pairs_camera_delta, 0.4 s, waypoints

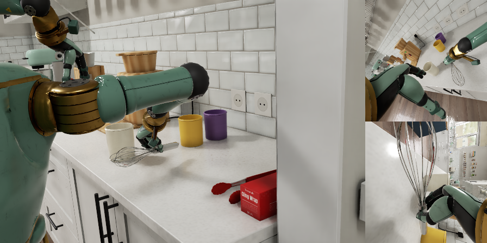R -78 81 1083, 39 65 65, -82 -8 57, 14, tips 13 25 104, 18 52 106, 4 51 105. L -251 -91 868, 7 97 23, -20 24 -95, 81, tips 13 10 103, 18 -89 104, 3 -89 105. Camera 385, -7 -97 -23

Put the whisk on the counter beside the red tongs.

R: position x=+26 y=+1 z=-10 rotation rx=+0.1 ry=+2.1 rz=+0.6 grip=-14 thumb thumb_x=+1 thumb_y=+16 thumb_z=-5 index index_x=+0 index_y=-11 index_z=-4 middle middle_x=+0 middle_y=-4 middle_z=-2 | L: position x=+0 y=+0 z=+0 rotation rx=+0.1 ry=+0.0 rz=-0.1
